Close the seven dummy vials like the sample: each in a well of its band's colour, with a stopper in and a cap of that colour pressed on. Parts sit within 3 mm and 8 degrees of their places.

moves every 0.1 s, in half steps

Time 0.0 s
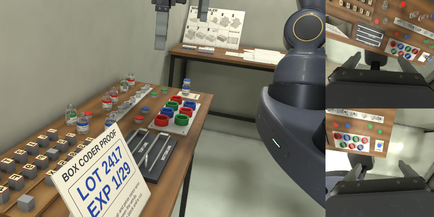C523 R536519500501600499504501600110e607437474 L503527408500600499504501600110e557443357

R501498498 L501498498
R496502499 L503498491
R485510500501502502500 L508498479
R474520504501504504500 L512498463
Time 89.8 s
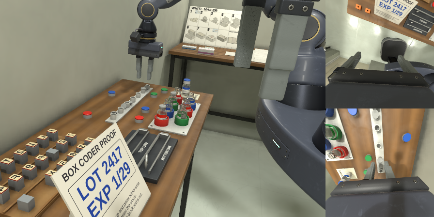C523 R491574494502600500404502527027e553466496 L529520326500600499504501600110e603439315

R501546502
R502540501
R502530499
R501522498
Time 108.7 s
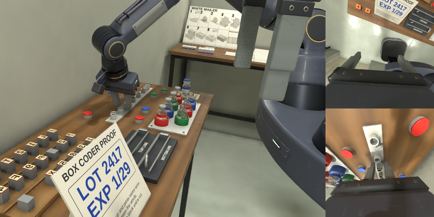C523 R479584453514590542404501529027e525481456 L529520326500600499504501600110e603439315

hold
hold
R502500501500500500497
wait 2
R502498499
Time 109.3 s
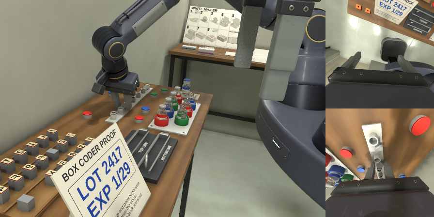C523 R479585454514590542404501529024e525481456 L529520326500600499504501600110e603439315

hold
R502498499501500502497
hold
R501498502500500500497
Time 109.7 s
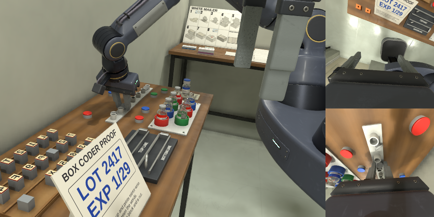C523 R479585454514589542404501529018e525481456 L529520326500600499504501600110e603439315

hold
R502500499500500500497
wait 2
R502498501
hold
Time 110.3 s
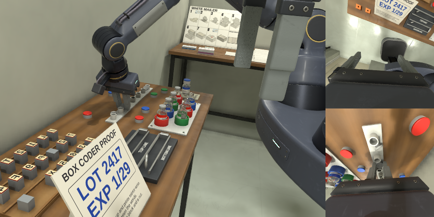C523 R479585454514589542404501529018e525481456 L529520326500600499504501600110e603439315

hold
R502492499
R501482498
R501472496
R500464494
